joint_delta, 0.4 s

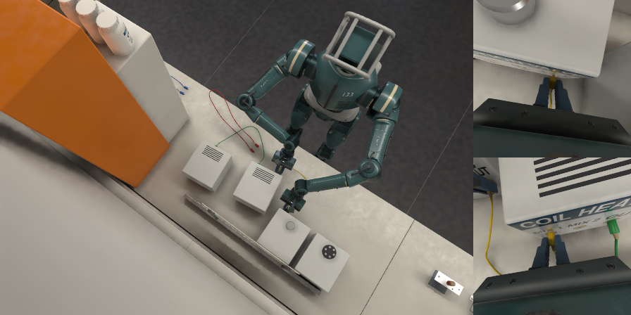R joints 66 25 -92 106 -149 79 83, 486 -38 54, 57 5 -82, 8 -100 0, 13. L joints 88 17 -115 70 -109 51 64, 627 95 55, 45 -2 -89, -4 -100 0, 12. Torso joints 504. Base. Camera 904 71 1711, -22 -20 -96, -54 84 -5

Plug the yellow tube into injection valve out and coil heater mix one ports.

R499502501500492494500488 L493487505465506491479488 B500500500
